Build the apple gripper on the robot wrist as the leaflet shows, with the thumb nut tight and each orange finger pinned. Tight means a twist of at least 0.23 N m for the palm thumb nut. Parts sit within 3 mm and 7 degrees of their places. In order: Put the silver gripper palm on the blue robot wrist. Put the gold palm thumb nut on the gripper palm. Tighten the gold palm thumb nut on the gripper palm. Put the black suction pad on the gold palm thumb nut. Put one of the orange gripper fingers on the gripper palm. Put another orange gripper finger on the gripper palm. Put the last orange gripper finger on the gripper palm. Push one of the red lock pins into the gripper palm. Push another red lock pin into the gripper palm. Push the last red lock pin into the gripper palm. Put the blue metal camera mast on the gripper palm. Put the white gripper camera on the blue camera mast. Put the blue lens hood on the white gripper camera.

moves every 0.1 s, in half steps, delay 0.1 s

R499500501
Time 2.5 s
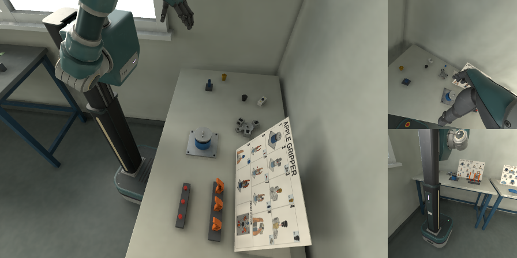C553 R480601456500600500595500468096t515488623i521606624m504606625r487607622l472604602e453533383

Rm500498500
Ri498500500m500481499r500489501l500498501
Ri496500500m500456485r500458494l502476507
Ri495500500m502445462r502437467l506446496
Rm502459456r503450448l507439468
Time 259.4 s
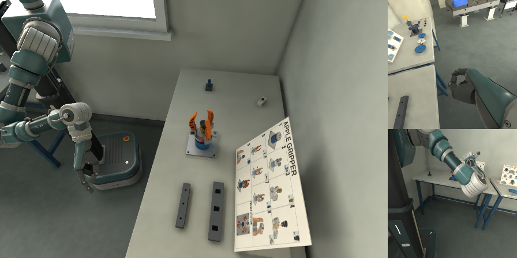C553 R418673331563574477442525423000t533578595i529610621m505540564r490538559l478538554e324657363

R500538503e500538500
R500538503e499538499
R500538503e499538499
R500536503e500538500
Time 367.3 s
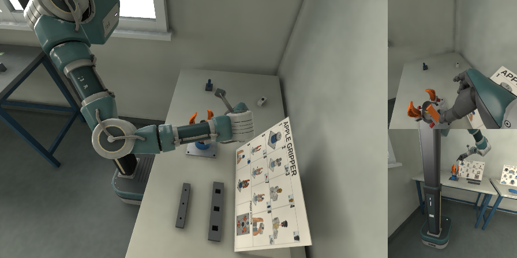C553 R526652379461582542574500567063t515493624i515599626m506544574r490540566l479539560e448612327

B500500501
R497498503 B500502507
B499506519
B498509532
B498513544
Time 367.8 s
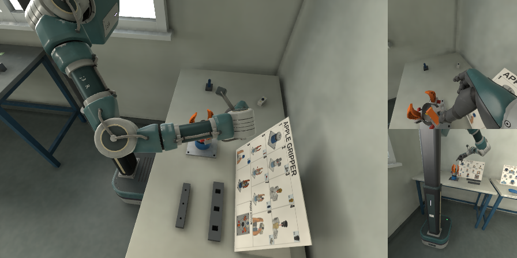C553 R527652385459582541571500570063t515493624i515599626m506544574r490540566l479539560e453612332

B498516554
B497518563
B496519569
B496521574
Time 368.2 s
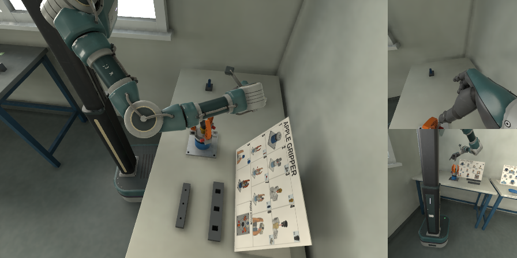C553 R532652410454582535560500580063t515493624i515599626m506544574r490540566l479539560e465612345

B495522576
B495521577
B496521575
B496520571
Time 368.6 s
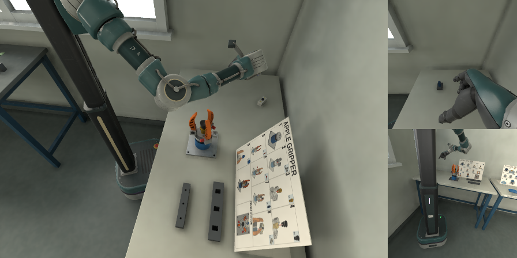C553 R532652450447582523541500591063t515493624i515599626m506544574r490540566l479539560e481612371

B496518565
B497516557
B498513547
B499510536
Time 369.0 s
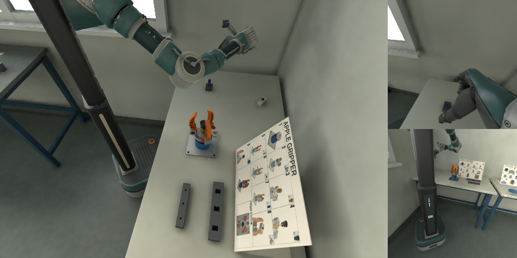C553 R523651487443582511520500598063t515493624i515599626m506544574r490540566l479539560e491612401

B499507524
B499503512
hold
hold
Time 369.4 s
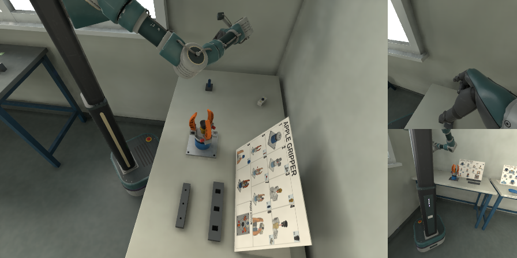C553 R519652497443582508514501599063t515493624i515599626m506544574r490540566l479539560e492612407

hold
hold
hold
hold
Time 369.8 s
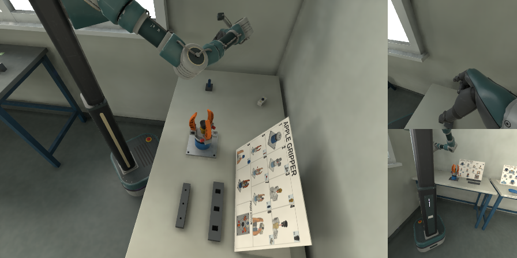C553 R519652496443582508514500599063t515493624i515599626m506544574r490540566l479539560e492612407

hold
hold
R500532494t500505500i500499499
R504568487t500511500i500494499
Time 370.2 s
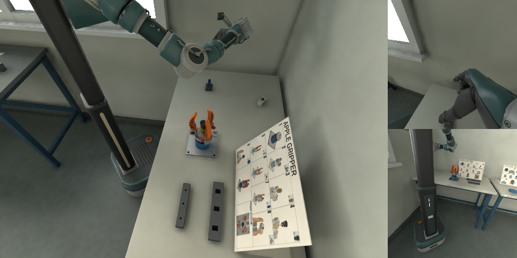C553 R520654496443582508514500599062t515494624i515598626m506544574r490540566l479539560e492612407

R505594486t500513500i500492499
R506604484t500512500i500494499
R506610484t500512500i500492499
R506608484t500512500i500488500
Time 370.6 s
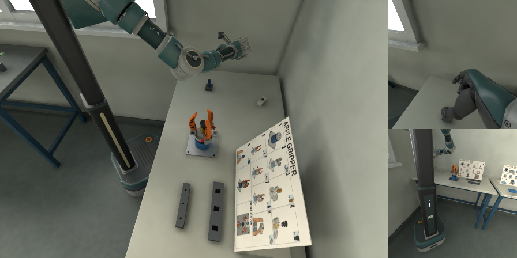C553 R522676492442581508514500599041t515510624i515589625m506544574r490540566l479539560e488619413

R502594489t500509500i500488500
R498572493500502497500t500502500i500495500
R497546497t500501500i500495500
R496524499t500502500
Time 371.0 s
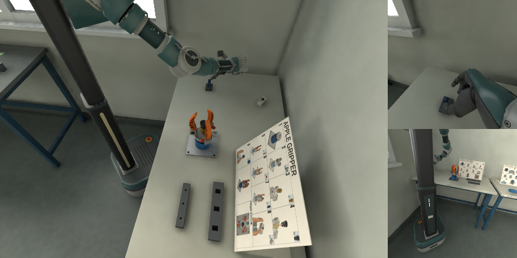C553 R522692491443581508515500599029t515517624i515578625m506544574r490540566l479539560e486622420

R496506502i500496500m500500499r500500499l500500499
Rt500501500m500499500r499500500
Rt500502500i500497500m500499500r499500500
Rt500501500i499500500m500500501r500500501l501500500
Rt499500500
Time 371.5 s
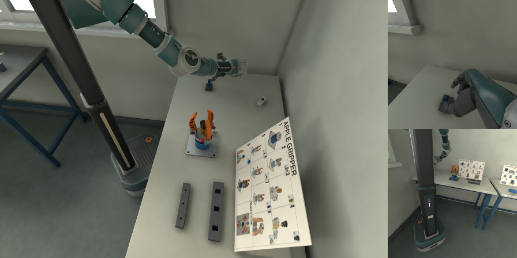C553 R522694491443582508515500599024t515520624i515574625m506543574r490540566l479539559e486623422

Rt500499500i500501500
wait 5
R489514498500498500500
R480530495
R479534497
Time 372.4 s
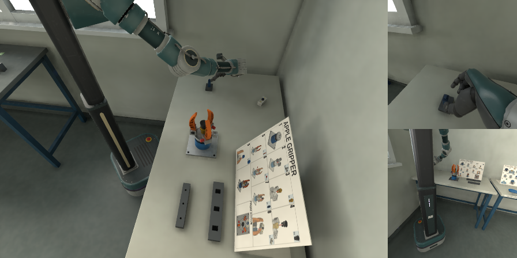C553 R521696490443582508514500599025t515519624i515574625m506543575r490540566l479539559e485624423

R484526499
R490518499
R494510500
R497504500
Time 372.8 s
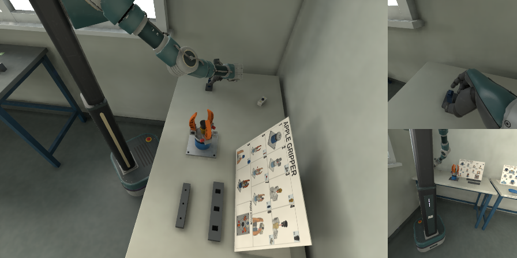C553 R518702490443582508514500599025t515519624i515574625m506543575r490540566l479539559e484625425

hold
hold
hold
R493496502t500505500i500495500
hold
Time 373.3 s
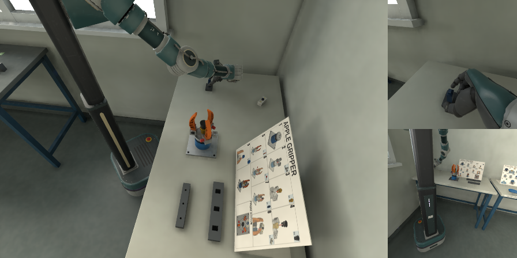C553 R518702490443582508514500599025t515519624i515574625m506543575r490540566l479539559e484625425

R496496502t500505500i500495500
Rt500504500i500495500
R496498502t500504500i500495500
Rt500504500i500495500
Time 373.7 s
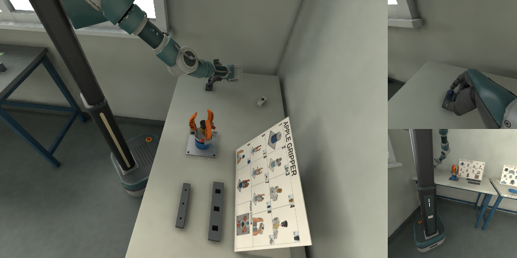C553 R518702490443582508514500599016t515525624i515568626m506543575r490540566l479539559e484625425

Rt500505500i500495500
Rt500505500i500495500
Rt500505500i500494500
Rt500501500i500498500
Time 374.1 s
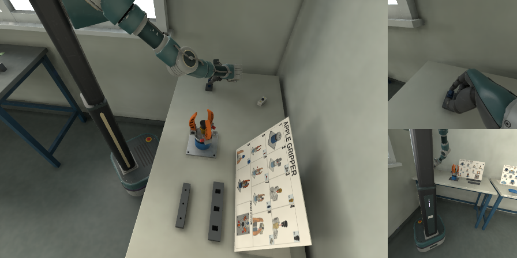C553 R518702490443582508514500599008t515530625i515563626m506543575r490540566l479539559e484625425

Rt500505498i501494498m500500499r500500499
Rt500509497i501490496m500500497r500500497l500500497
Ri501491497
Rt501510498i502491498m500500497r500500497
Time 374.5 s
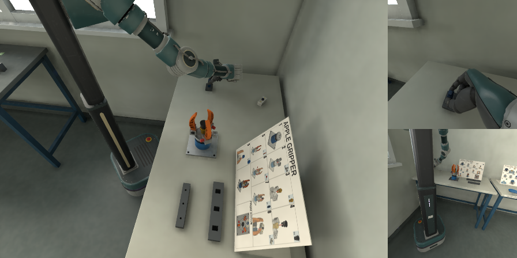C553 R518702490443582508514500599007t515530624i515561625m506544573r490540564l479539558e484625425

Rm500500497r500500497l501501498
Rm500500497r500500497l501501498
R497496500
R497490500i501490497m500500497r500500497l500500498
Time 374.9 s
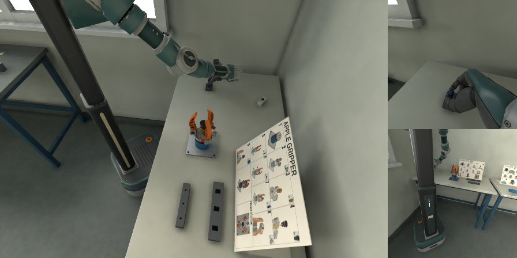C553 R518702490443582508514500599007t515531625i516561626m506544569r490540561l479540555e484625425

R496482502
R494472500m500500497r500501497l500500498e506492476
R491464498
R478456486m500500497l500501498
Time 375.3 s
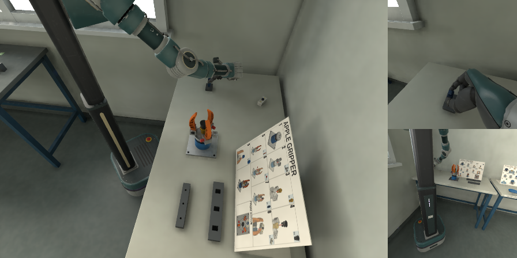C553 R518698490443582508514500599007t515531625i516561626m507544566r490540558l479540553e484624419

R463454472
R450470466m500501498r499501499
R447490469
R461500478
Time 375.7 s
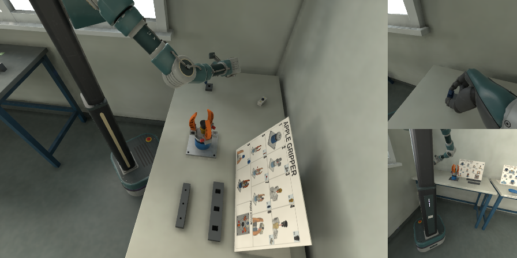C553 R510690484443582508514500599007t515531625i516561626m507545564r490541557l478541551e479624403

R477500487m500500499r500502499l500501500
R488500495
hold
hold
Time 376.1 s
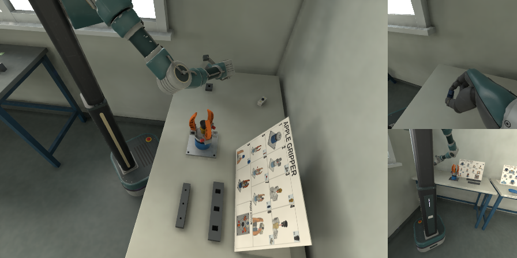C553 R505691482443582508514500599007t515531625i516561626m507545563r490543556l478542551e478624400

B500498500
B502492500
B504484499
B507475499
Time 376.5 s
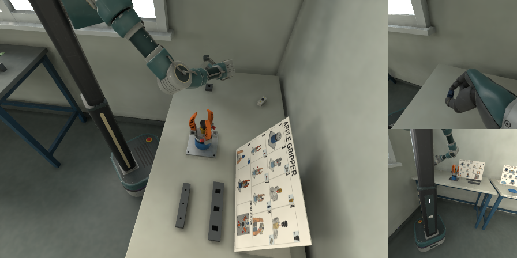C553 R507690480443582508514500599007t515531625i516561626m507545563r490543556l478542551e480624398

B508468499
B510462499
B511457499
R496498502500500500500 B511454499
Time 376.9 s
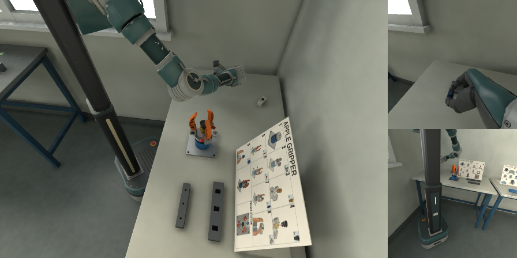C553 R518691470443582508514500599007t515531625i516561626m507545563r490543556l478542551e488624390

B511453498
B512454498
Rt502509498 B512456498
B510459499
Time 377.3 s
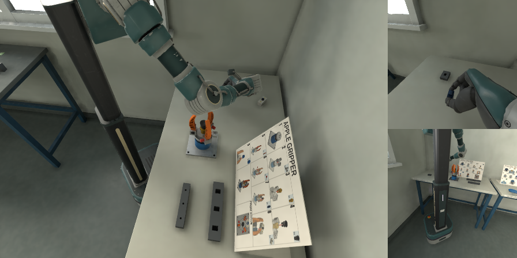C553 R533691455443582509515500599007t515531625i516561626m507545563r490543556l478542551e503624375

B509463499
B508469499
B506477499
B504485500
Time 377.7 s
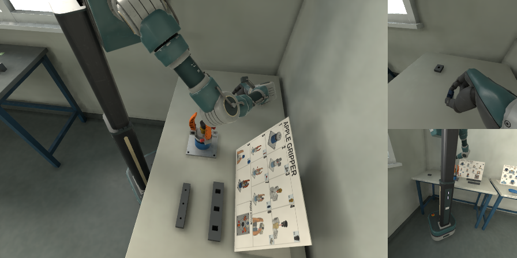C553 R546691442443582509515500599007t516531625i516561626m507545563r490543556l478542551e517624361

hold
hold
hold
hold
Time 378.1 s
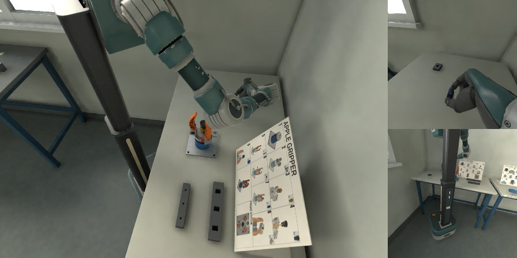C553 R546691442443582508515500599007t516531625i516561626m507545563r490543556l478542551e518624360

hold
hold
hold
hold
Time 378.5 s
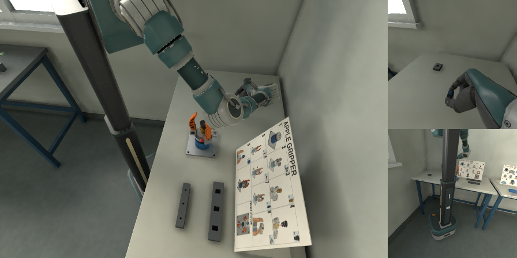C553 R546691442443582509515500599007t516531625i516561626m507545563r490543556l478542551e518624360

hold
R489472485
R484444467499500499500
R479424454
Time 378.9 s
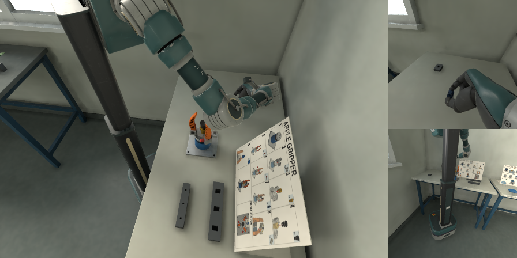C553 R546687440443582508515500599007t516531625i516561626m507545563r490543556l478542551e518623358

R473416446497500500500
R464424435496502502500
R456442423
R451464414497500500500
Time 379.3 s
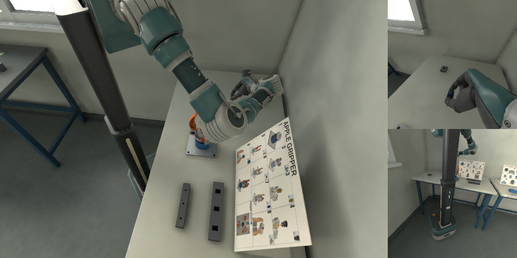C553 R538669424444582507516503599007t516531625i516561626m507545563r490543556l478542551e514609336

R451480408497500500500e476418422
R451494408497500500500
R452504409497500500500
R451518414496500502500
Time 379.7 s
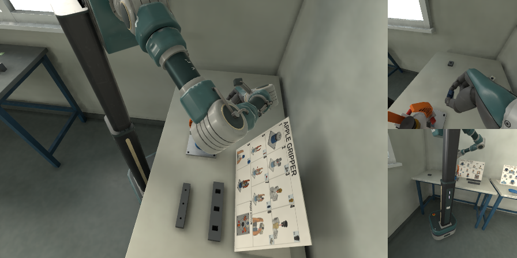C553 R528668404444583506517505599007t516531625i516561626m507545563r490543556l478542551e509590320

R454528419
R462534437497500500500
R473536458
R486530480
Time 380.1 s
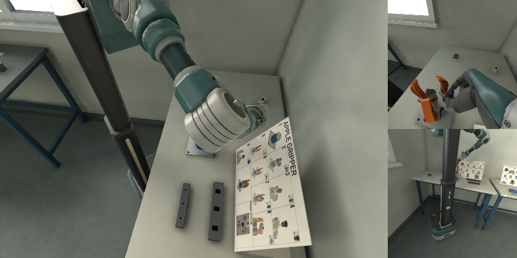C553 R520675390444583504517506598007t516531625i516561626m507545563r490543556l478542551e507581316

R494518495
R499508501
R499502501
hold
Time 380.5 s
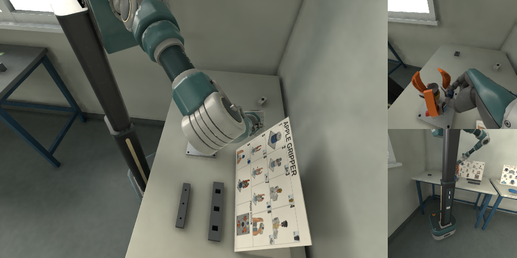C553 R520677389444583504517507598007t516531625i516561626m507545563r490543556l478542551e506584316

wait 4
R499500501
hold
hold
hold
R499500501504500498500
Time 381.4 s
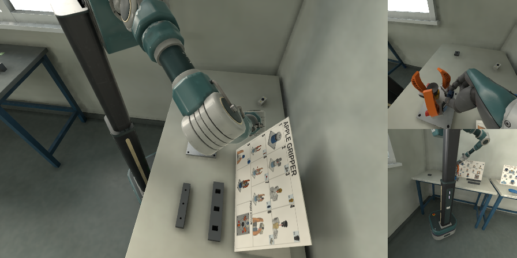C553 R520677389444583504517507598007t516531625i516561626m507545563r490543556l478542551e506584316

R499502501507500498500
R499504501508498500500
R499504501508498500500
hold
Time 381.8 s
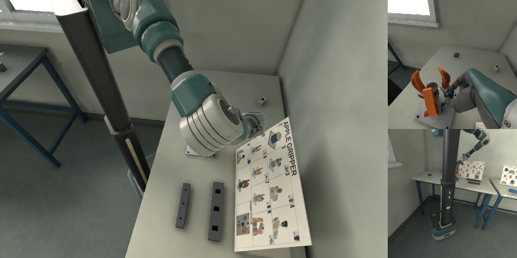C553 R520678389445583507516502599007t516531625i516561626m507545563r490543556l478542551e504586316

R496500502501500499500
hold
hold
hold
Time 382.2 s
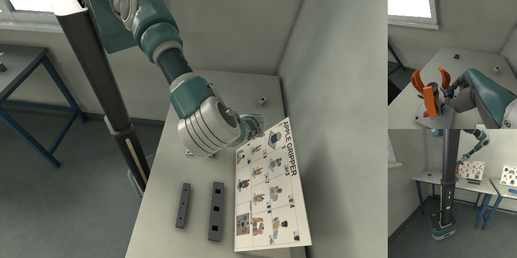C553 R520678390445583509516500599007t516531625i516561626m507545563r490543556l478542551e504586316

R497500500
R496500499499500501500
R496502499
R497506500
R496510502
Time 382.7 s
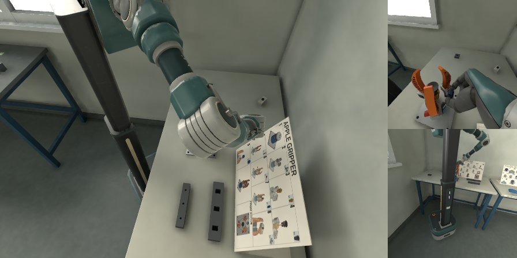C553 R520679389445583509516500599007t516531625i516561626m507545563r490543556l478542551e504587316

R496510502
R497510500
R497510500
R499510501
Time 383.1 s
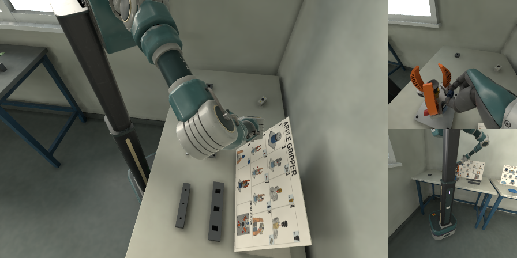C553 R519681389444583509516500599007t516531625i516561626m507545563r490543556l478542551e502590317

R499508501
R497506500t499509497
R496498502
hold
